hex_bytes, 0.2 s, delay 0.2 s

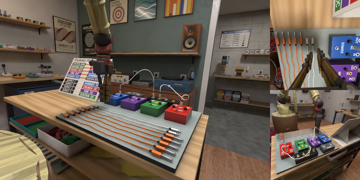R -147 179 654, 0 100 1, 51 -1 86, 16. Camera 253, 1 20 98, 100 -4 0

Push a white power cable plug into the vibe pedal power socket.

80F7F7812800800800E0C
